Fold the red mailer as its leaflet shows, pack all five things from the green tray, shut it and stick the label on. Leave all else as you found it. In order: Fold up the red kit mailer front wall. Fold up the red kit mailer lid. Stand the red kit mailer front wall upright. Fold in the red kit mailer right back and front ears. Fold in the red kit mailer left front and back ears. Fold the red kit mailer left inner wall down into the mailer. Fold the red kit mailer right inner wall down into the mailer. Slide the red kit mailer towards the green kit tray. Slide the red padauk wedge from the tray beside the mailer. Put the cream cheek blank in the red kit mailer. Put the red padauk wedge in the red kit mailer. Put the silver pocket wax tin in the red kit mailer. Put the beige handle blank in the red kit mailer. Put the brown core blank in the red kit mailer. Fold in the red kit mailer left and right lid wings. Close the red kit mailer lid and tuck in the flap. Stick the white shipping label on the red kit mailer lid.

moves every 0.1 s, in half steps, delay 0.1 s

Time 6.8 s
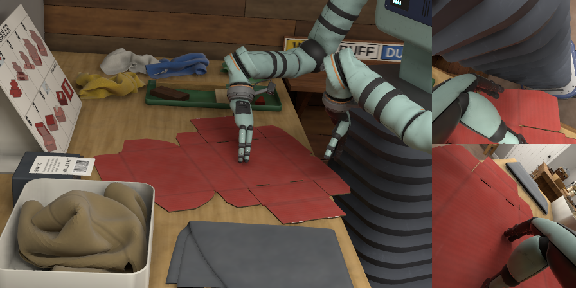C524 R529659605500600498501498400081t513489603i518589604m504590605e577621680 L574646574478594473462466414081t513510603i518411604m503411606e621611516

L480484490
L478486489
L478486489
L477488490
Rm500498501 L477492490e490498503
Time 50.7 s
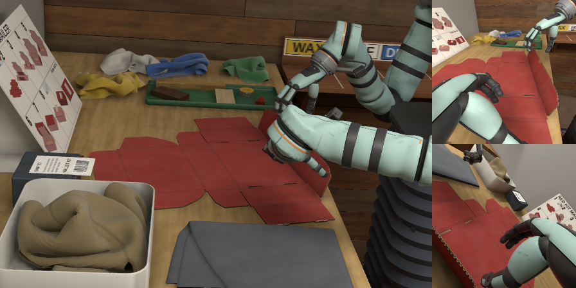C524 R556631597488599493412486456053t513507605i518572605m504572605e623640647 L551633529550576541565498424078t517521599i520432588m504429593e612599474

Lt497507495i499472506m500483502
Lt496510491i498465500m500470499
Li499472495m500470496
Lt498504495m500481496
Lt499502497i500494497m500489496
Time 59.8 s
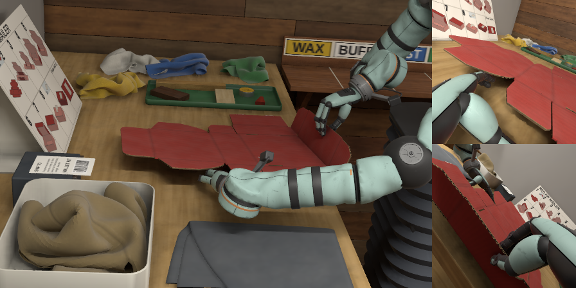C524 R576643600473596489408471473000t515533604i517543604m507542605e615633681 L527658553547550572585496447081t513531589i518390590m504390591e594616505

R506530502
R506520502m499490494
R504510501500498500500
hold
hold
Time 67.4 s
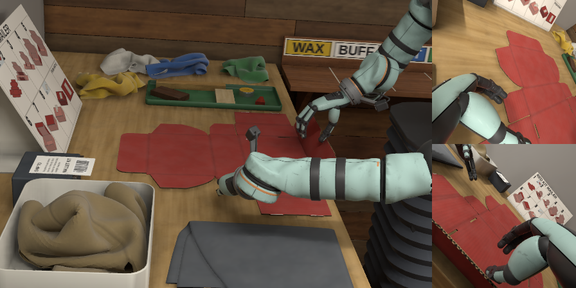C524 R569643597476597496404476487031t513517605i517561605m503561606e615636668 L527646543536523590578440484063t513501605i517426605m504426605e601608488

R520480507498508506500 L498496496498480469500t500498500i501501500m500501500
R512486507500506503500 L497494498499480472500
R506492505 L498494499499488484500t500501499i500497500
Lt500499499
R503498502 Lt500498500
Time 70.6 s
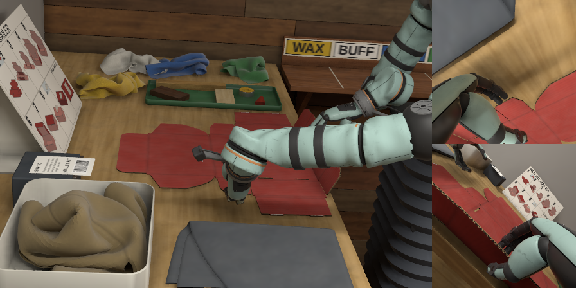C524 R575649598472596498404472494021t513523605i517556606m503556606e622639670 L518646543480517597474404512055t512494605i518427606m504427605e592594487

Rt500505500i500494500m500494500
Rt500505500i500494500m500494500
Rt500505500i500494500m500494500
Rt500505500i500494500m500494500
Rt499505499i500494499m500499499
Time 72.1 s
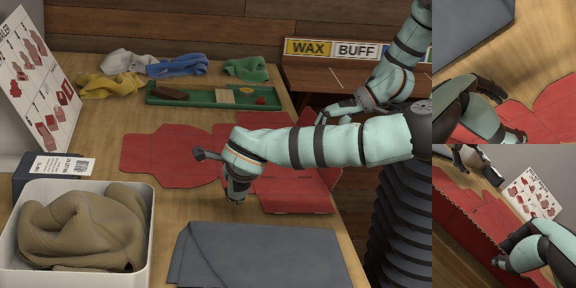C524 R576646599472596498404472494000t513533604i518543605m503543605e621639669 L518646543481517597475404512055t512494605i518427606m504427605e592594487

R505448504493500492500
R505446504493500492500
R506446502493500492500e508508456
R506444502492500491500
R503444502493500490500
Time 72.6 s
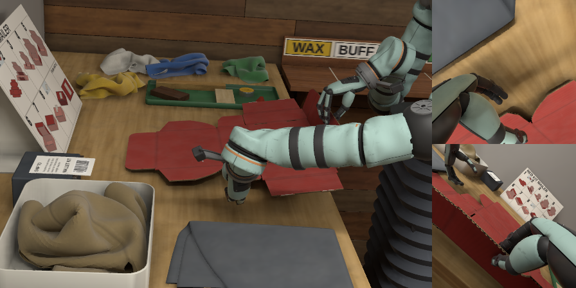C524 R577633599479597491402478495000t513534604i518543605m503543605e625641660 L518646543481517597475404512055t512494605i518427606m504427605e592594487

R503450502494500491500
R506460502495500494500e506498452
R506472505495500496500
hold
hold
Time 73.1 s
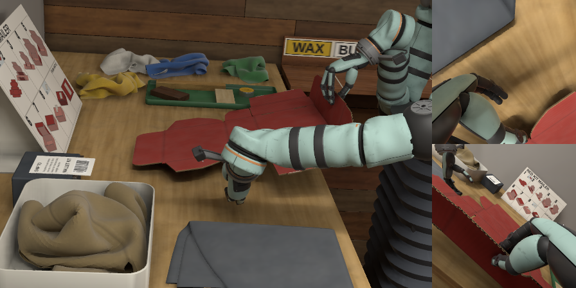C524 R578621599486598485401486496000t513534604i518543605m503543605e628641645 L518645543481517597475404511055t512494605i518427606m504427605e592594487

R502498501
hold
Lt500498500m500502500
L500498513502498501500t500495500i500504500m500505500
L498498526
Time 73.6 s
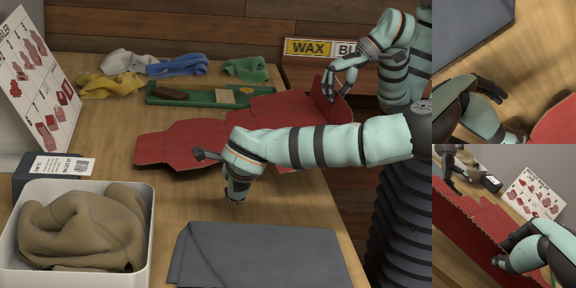C524 R578621599486598485401486496000t513534604i518543605m503543605e628641644 L518646543481517597475404512054t512494605i518427606m504427605e592594487

L496500539502500504500t500496500i500504500m500504500
L494502551501500506500t500499500i500500499m500501500e486506519
L492502557501500506500t500492499i500504499m500503499
L491500556504500505500t500499500i500501500m500501500
L490502553i500501500
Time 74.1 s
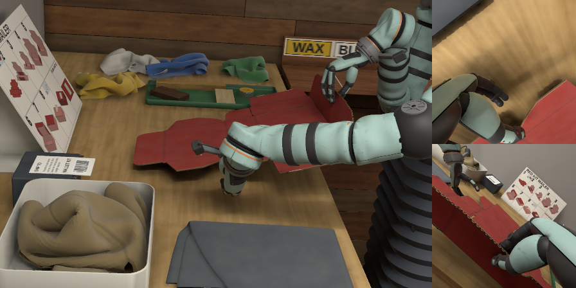C524 R578621599486598485401486496000t513534604i518543605m503543605e628641644 L517647552480515597477403510045t513489605i518431605m504432605e589595491

L490502553500498503500
L489502554
L488500553
L493500542
L497498528
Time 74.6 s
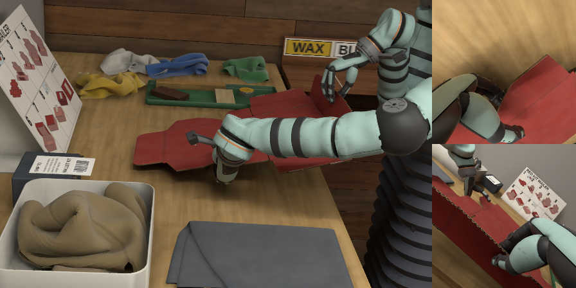C524 R578621599486598485401486496000t513534604i518543605m503543605e628641644 L513648568479513597480402508042t513488605i517433605m504433605e584598500

L501498516
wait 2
Rt505529484i498480489m501491495
L502496501
Lt500496500i500504500m500505500
Lt500495500
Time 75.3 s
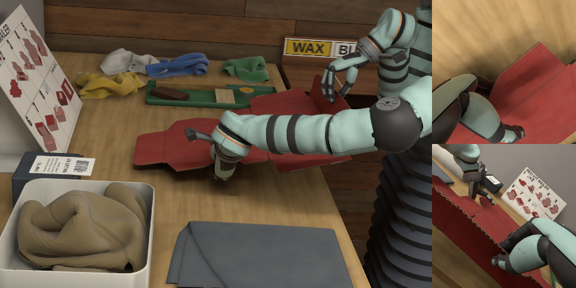C524 R578621599486598485401486496000t513534604i518543605m503543605e628641644 L512648572479513597480402508042t513488605i517433605m504433605e583598502

Li500505500m500505500
Lt500496500i500504500m499505500
Lt500496500i500504500m499505500
Lt500496500i500504500m500505500
Lt500495500i500504500m500505500
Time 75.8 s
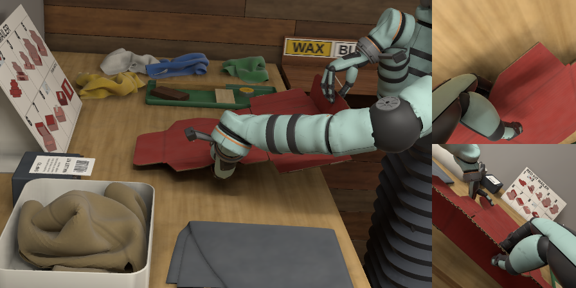C524 R578621599486598485401486496000t513534604i518543605m503543605e628641644 L512648572479513597480402508029t513482605i517439605m503441605e583598502

Lt500495500i500504500m500505500
Lt500495500i500504500m500505500
Lt500495500i500504500m500505500
Lt500495500i500504500m500505500
Lt500495500i500504500m500505500
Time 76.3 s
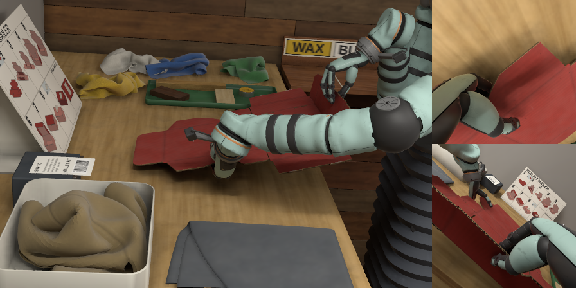C524 R578621599486598485401486496000t513534604i518543605m503543605e628641644 L512648572479513597480402508017t513476605i517445605m503448605e583598502

Lt500495500i500504500m500506500
Lt500495500i500504501m500506500
Lt500495500i500504501m500505500
Li500506500m500501500
Lt500498499i500507499m500502499
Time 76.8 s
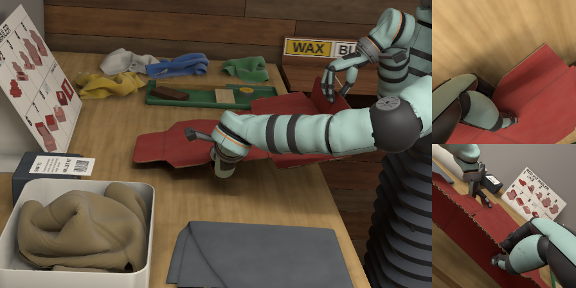C524 R578621599486598485401486496000t514534604i518543605m503543605e628641644 L512648572479513597480402508003t513469605i517451606m503456606e583598502

Lt501489496i500507497m501506497
Lt502478490i499512494m501510495
Lt504469483i499517490m501513493
Lt504470484
R503498502 L502496501500500503500
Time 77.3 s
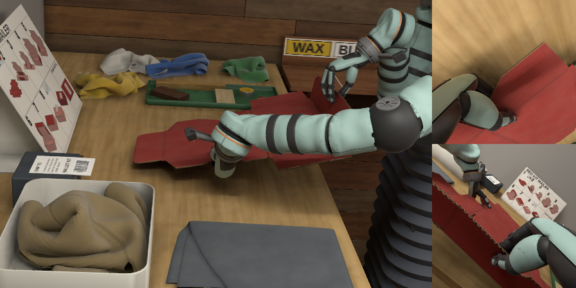C524 R578621599486598485401486496000t514534604i518543605m503543605e628641644 L512648572479513597480402509000t513466604i517457605m504456606e583598502

R504504501502500501500 L503496500502500504500
R506514502502500504500 L501496498501500506500
R506522502502498507500 L498496499501498508500
R506526502502498507500e482498557 L496498499502498511500
R507530500502500507500 L496498499502498514500
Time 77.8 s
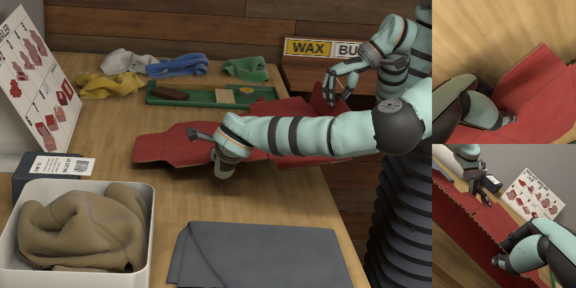C524 R578625599484598487402483495000t514534604i518543605m503543605e627642650 L512648572478511597484402508000t513466604i516457604m503457606e584599501

R508536499504500508500 L497498498504498515500
R508538499506500509500 L497498498502500517500
R507538500506500509500e482490547 L496498499502498517500
R506538499504498508500 L496498499502498517500
R503538500505498506500 L497498500504500515500
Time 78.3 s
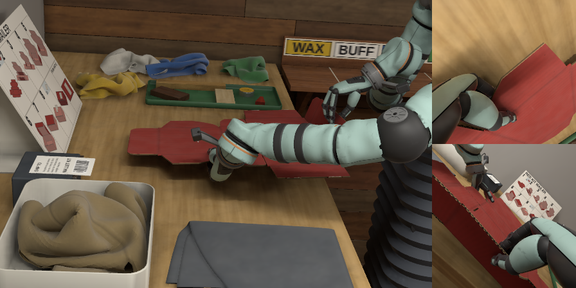C524 R579635599475596491403475495000t514534604i518543605m503543605e623640664 L510649571475506597499400506000t513466604i516457604m503457606e586602500

R501536498504500508500 L498498499504500515500
R501532498504500508500 L500498500502498514500i500515492
R503528500504500505500m501492496e488492516 L500498500502498511500
R503524500504500505500 L500498500503500510500
R503518500 L500498500502500507500
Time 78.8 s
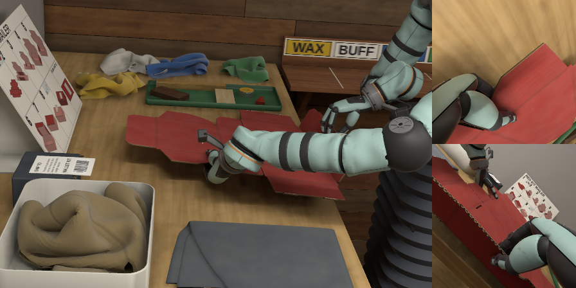C524 R579645598468595495406468493000t514533604i518543605m504543605e621638671 L509649571475501597512401504000t513466604i517457604m503457606e589605499

R503512500502500501500 L503498500501500506500
R503512500502500501500 L503496500501500506500
R503508500500500503500
L502498501
L502498501
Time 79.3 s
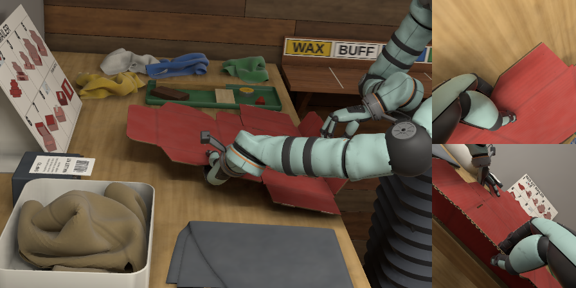C524 R579649598465594496407465493000t514533604i518543605m505544605e620637672 L509649570475498597517402503000t513466604i517457604m503457606e590607499

hold
R503498502 Lm501513492
hold
hold
Rt502517493i499489495m499495498
Rt500502500i500499500m500499500
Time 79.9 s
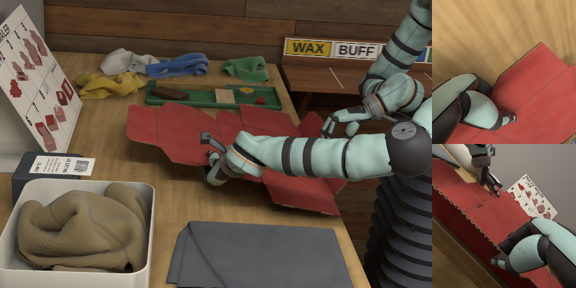C524 R579649598465594496407465493000t514533604i518543605m505544605e620637672 L509649570475498597517402503000t512466604i517457604m503457606e590607499

Rt500499500i500501500m500501500
R502498501t500499500i500501500m501502500
Rt500499499i500502499m501502499
Rt500499499i500503499m501503499
Rt499493499i500511500m500508500
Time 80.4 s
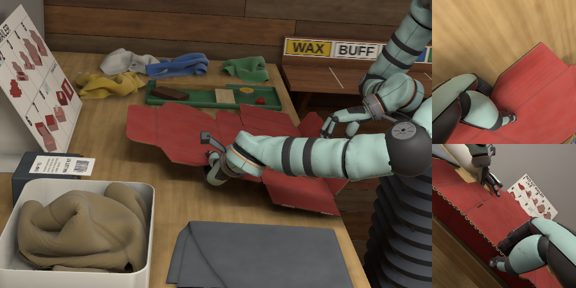C524 R579650598465594496407465493003t514530605i518545606m506546605e620637672 L509649570475498597517402503000t513466604i517457604m503457606e590607499

Rt499491500i499513500m499510501
Rt499493500i499509500
Ri499503500m498504500
Li500514493
hold
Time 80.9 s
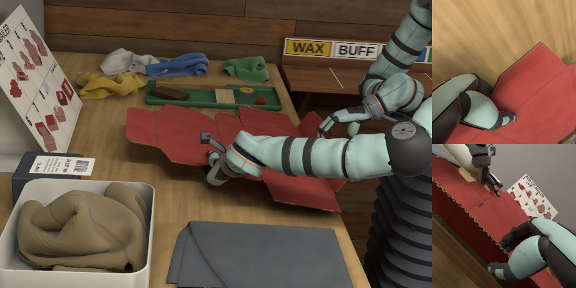C524 R579650598465594496407465493022t513522604i517557605m505556606e620637672 L509649570475498597517402503000t513466604i517457604m503457606e590607499

hold
hold
R503492502
R509484504
R515478504
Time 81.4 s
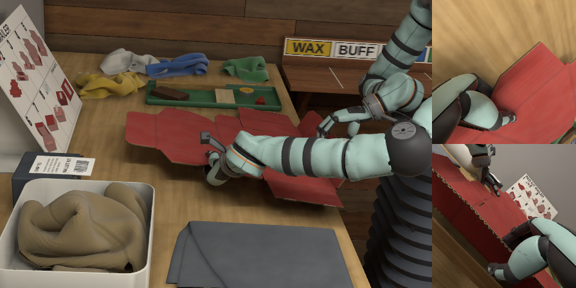C524 R579649598465594496407465493022t513522604i517557605m504556605e620638672 L509649570475498597517402503000t513466604i515457604m503457605e590607499

R516474502
R516474502
R519476502e506504489
R513480502
R506488502
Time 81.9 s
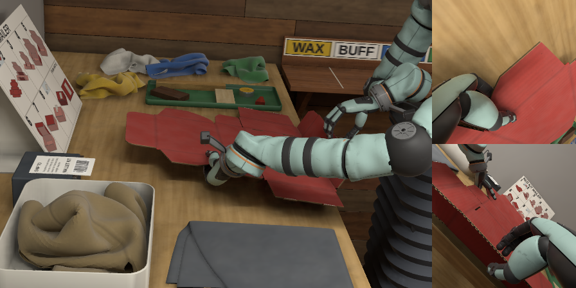C524 R583643598465594496407465493022t513522604i517557605m504556605e623639670 L509649570475498597517402503000t513466604i515457604m503457605e590607499

hold
hold
R488494499501498498500t500501500i500498500m500498500
R472492494502494494500t500504500i500496500m500495500
R457490490502492491500i500495500m500495500
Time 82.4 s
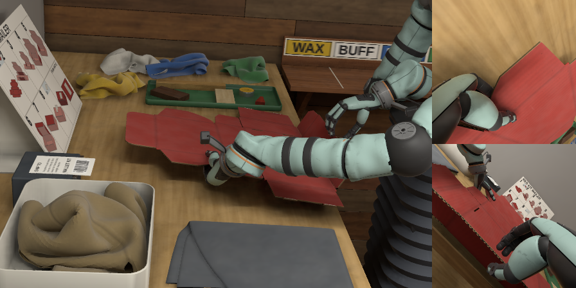C524 R583642598466594496406466492022t513522604i517556605m504556605e623639669 L509649570475498597517402503000t513466604i515457604m503457605e590607499

R449490492501492488500t500504500i500495500m500495500e456482495
R446494492501492488500t500499500i500495500m500495500
R447504490501490488500t500498500i500495500m500495500
R458520493502492491500i500495500m500495500
R469534494500494493500i500495500m500494500
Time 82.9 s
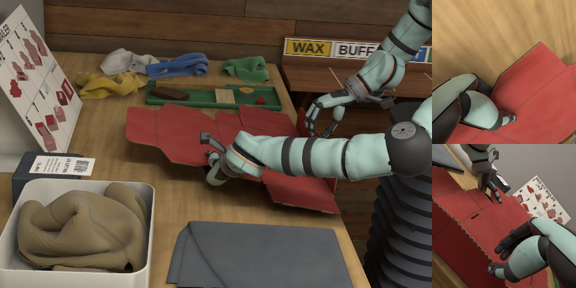C524 R569641595477597496404476484014t513522605i517549605m504548606e612635668 L509649570475498597517402503000t513466604i515457604m503457606e590607499

R476544495499494494500i500495500e473480520
R481548496500496497500t500506499i500498499m500499499
R486538499500496497500t501510498i500497498m500500498
R493530500t501509499
R494530501t501509499 L502496501500500500500t504471484m501515491
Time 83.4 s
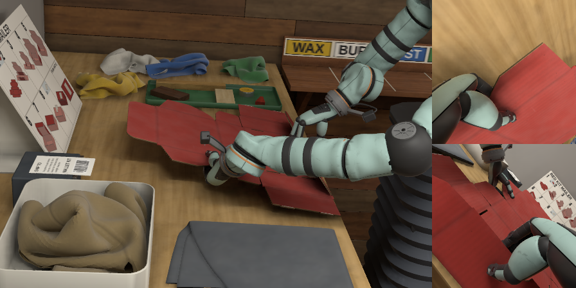C524 R563651594481598496404481479012t512521604i517547606m504543605e607631671 L509649570475498597517402503000t512466604i515457604m503456606e590607499

R497534500 L502498501
R497538500 L503500502500500507500
R496540502 L503500502500500517500i501514493m501517490
R497542500 L504498501499500522500
R499498502500500500500 L497498500500500493500
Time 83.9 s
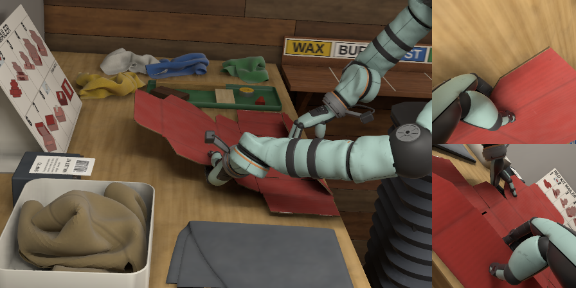C524 R562653594484599496404484479014t511524603i518555607m504545605e606631671 L510649570475497597524403503000t511466604i516457604m504455606e592609499

R499496502 Lt505472485i500512494m502516490
hold
hold
L504494501
Li498511495
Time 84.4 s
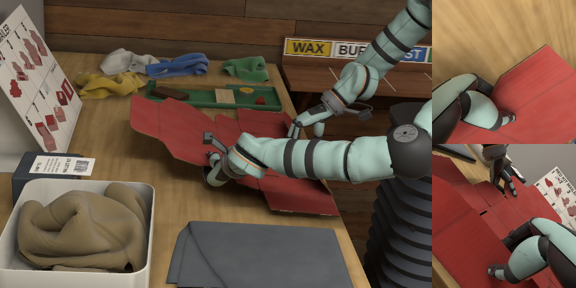C524 R562652594486599496403486479012t512521605i518548606m504543604e607632670 L509650570475498597521402503000t512466604i518457604m503455606e591608499

hold
R504504501t501504499i500497499
R512502501t500501500i500499500 Li500513493m502516490
R519498502t500499500i500501500m500501500
R525492504t500498500i500502500m500502500
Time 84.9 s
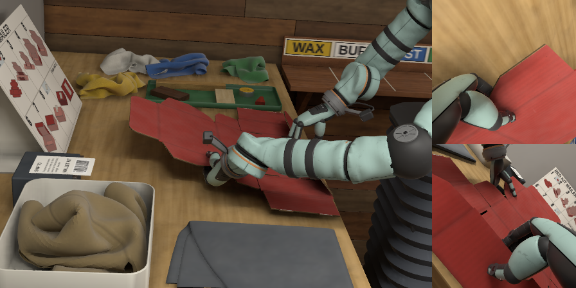C524 R562651594486599496403485479012t512521604i518548606m504543604e607632670 L509650570475498597521402503000t512465604i516456605m503455606e591608499

R526488505t500496500i500503500m500503500e509502504
R528486503t500496500i500503500m500504500 Li501514493m503515491
R526486505t501492500i500512500m500513501
R526488505t501487499i500516499m500518501
R526490505t501481499i500519499m500521501 Li499512495
